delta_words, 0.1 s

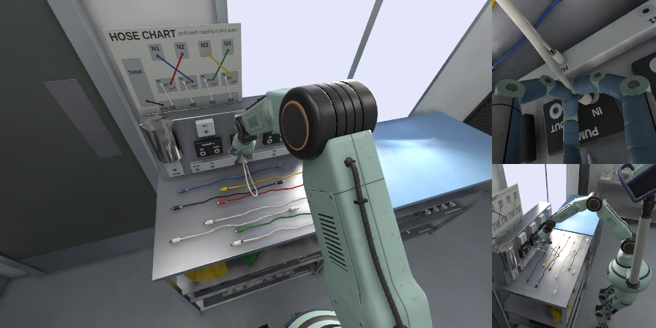R -21 552 631, -12 87 47, -68 -42 60, 5, tips 0 -11 131, 14 0 133, -6 -2 132. Base. Head -15 45. Camera 696, 0 70 71, 100 0 0

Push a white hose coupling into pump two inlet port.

R left 6 away 7 tipaway 0 close 5t500505498i486499493m509500494 B500500500 E499500
